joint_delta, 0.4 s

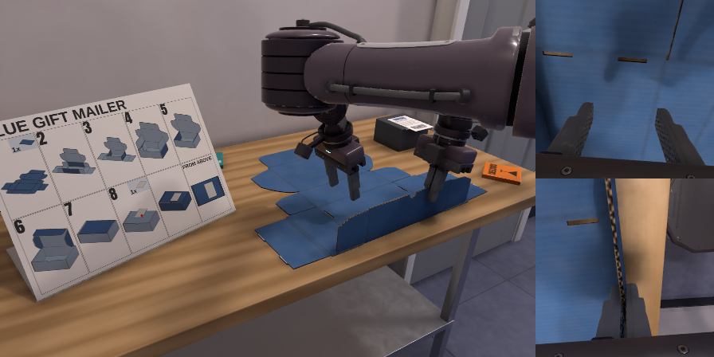R joints 91 32 -106 103 -64 2 69, 443 -55 60, -2 20 -98, -100 -2 1, 3. L joints 84 30 -96 77 -68 7 49, 554 90 65, 1 -27 -96, 100 2 0, 61. Torso joints 779. Base. Camera -60 627 498, 77 -43 -46, -49 -87 1

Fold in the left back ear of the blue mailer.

R530513529526464527525497 L472585544383528667388446 B500500500
